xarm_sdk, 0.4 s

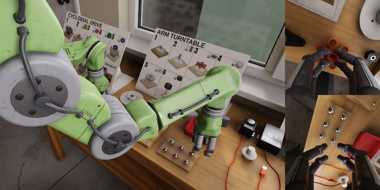R 457 -327 851, 0 0 -100, 87 50 0, 25, tips 18 -20 147, 18 20 146, -18 20 147, -18 -20 147. L 392 112 803, 0 0 -100, 43 -90 0, 5, tips 19 10 146, 18 -10 146, -18 -12 146, -18 12 146. Base. Camera -8 -455 1389, 61 50 -62, 66 -75 4
right.set_servo_cartesian([456.8, -326.9, 851.1, -179.7, 0.0, 120.0])
right.set_gripper_position(166)
right.move_thumb(18.4, -20.3, 147.1)
right.move_index(18.4, 20.3, 146.3)
right.move_middle(-18.4, 20.1, 146.8)
right.move_ring(-18.4, -20.5, 146.7)
left.set_servo_cartesian([391.6, 112.1, 803.4, -179.8, 0.1, 25.4])
left.set_gripper_position(31)
left.move_thumb(18.5, 10.2, 145.9)
left.move_index(18.4, -10.3, 145.8)
left.move_middle(-18.4, -11.6, 146.2)
left.move_ring(-18.4, 11.7, 146.3)
base.move(0.0, 0.0, 0.0)

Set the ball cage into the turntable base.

right.set_servo_cartesian([456.9, -326.9, 851.0, -179.7, 0.0, 120.0])
right.set_gripper_position(165)
right.move_thumb(18.4, -19.9, 146.5)
right.move_index(18.4, 19.7, 146.6)
right.move_middle(-18.4, 20.0, 146.8)
right.move_ring(-18.4, -20.4, 146.4)
left.set_servo_cartesian([392.4, 112.2, 818.2, -179.8, 0.1, 25.6])
left.set_gripper_position(13)
left.move_thumb(18.4, 8.9, 145.4)
left.move_index(18.4, -8.8, 145.5)
left.move_middle(-18.4, -9.6, 145.2)
left.move_ring(-18.4, 8.9, 145.4)
